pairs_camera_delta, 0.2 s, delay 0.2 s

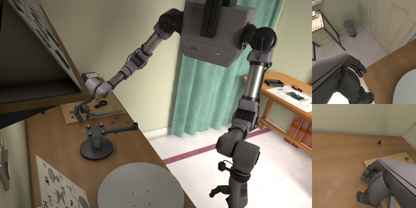R -420 86 1368, 13 95 29, -92 1 38, 31, tips 15 25 124, 23 70 125, 5 71 125, -11 40 66, -27 37 59. L 213 354 823, -49 55 68, -31 -84 45, 51, tips 15 -13 125, 24 -81 126, 5 -78 125, -11 -40 66, -27 -38 60. Base. Camera 857, 9 -86 -50

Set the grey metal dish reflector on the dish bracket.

R: position x=-10 y=+62 z=-102 rotation rx=-4.9 ry=-0.9 rz=-8.0 grip=-2 thumb thumb_x=+0 thumb_y=+1 thumb_z=+1 index index_x=+0 index_y=-2 index_z=+0 middle middle_x=+0 middle_y=-1 middle_z=+0 little little_x=+0 little_y=+0 little_z=+0 | L: position x=-74 y=+52 z=+42 rotation rx=+21.4 ry=-18.0 rz=-6.0 grip=-23 thumb thumb_x=+0 thumb_y=-12 thumb_z=+0 index index_x=-1 index_y=+12 index_z=+0 middle middle_x=+0 middle_y=+10 middle_z=+0 ring ring_x=+0 ring_y=+0 ring_z=+0 little little_x=+0 little_y=+0 little_z=+0 | base forward=+0 left=+0 turn_left=+0.0
